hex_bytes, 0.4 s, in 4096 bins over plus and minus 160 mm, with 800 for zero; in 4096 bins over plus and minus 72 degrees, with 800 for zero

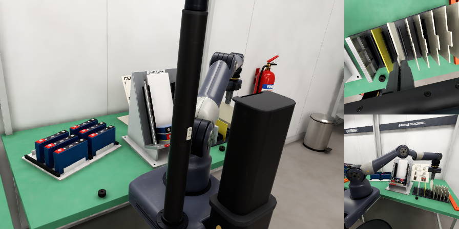R 341 506 1402, -1 100 0, 81 0 58, 2. Base. Camera 704, 3 40 92, 100 -8 0

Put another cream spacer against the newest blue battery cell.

78172062B88F8EB869FFF800800800
